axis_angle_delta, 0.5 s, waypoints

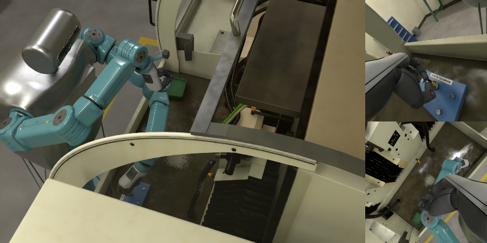R 457 120 471, 13 86 -50, 17 -52 -84, 0, tips 15 48 122, 23 49 125, 8 49 124. L 405 -124 49, 1 0 -100, 42 91 0, 1, tips 19 -35 106, 20 -58 108, 6 -44 67. Base. Camera 964 -867 1666, -25 55 -79, 91 42 0

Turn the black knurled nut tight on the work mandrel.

right position: 0.0 0.0 0.0; gripper: 0.0; thumb: 0.4 2.6 -1.5; index: -0.4 -2.1 -1.2; middle: -0.2 -1.0 -0.6
left position: -0.3 0.0 -0.1; rotation: 0.00 0.01 -1.00 33.8; gripper: 0.0; thumb: 0.0 -1.0 -0.5; index: 0.1 1.1 -0.7; middle: 0.0 -0.1 -0.4
base: 0.0 0.0 0.0
